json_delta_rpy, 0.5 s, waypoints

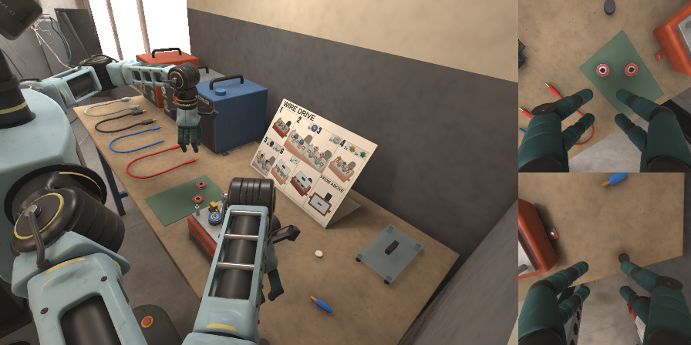R 304 -350 957, 1 -12 -99, -24 -96 11, 39, tips 19 -28 131, 19 28 131, -19 28 131, -19 -28 131. L 438 150 1002, 0 0 -100, -64 -77 0, 28, tips 19 22 131, 19 -22 131, -19 -21 131, -19 22 131. Base. Camera 92 -562 1456, 55 60 -58, 76 -65 6

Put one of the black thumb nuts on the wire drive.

{"right": {"position": {"x": -26.4, "y": -32.8, "z": -10.2}, "rotation": {"roll": 5.2, "pitch": 6.4, "yaw": 22.4}, "thumb": {"thumb_x": 0.0, "thumb_y": -0.1, "thumb_z": 0.0}, "index": {"index_x": 0.0, "index_y": 0.1, "index_z": -0.1}, "middle": {"middle_x": 0.0, "middle_y": 0.1, "middle_z": -0.1}, "ring": {"ring_x": 0.0, "ring_y": -0.1, "ring_z": -0.1}}, "left": {"position": {"x": 0.0, "y": -0.1, "z": 0.3}, "thumb": {"thumb_x": 0.0, "thumb_y": -0.3, "thumb_z": 0.1}, "index": {"index_x": 0.0, "index_y": -1.0, "index_z": 0.0}, "middle": {"middle_x": 0.0, "middle_y": 0.5, "middle_z": -0.6}, "ring": {"ring_x": 0.0, "ring_y": -0.7, "ring_z": 0.3}}, "base": {"forward": -0.1, "left": 0.0, "turn_left": 0.0}}
